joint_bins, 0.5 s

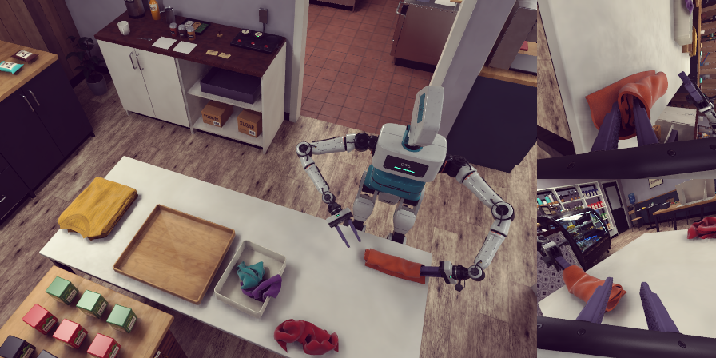R joints 52 70 -77 117 10 -2 85, 525 -138 91, 66 71 -27, 58 -70 -43, 51. L joints 95 46 -129 67 -5 63 161, 536 188 35, 0 -84 -54, 3 -54 84, 22. Torso joints 290. Base. Camera 1550 -184 1721, -59 -24 -77, -36 93 -1

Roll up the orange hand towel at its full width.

95 105 159 162 80 41 120 123 134 127 120 129 134 128 126 43 125 128 128 128
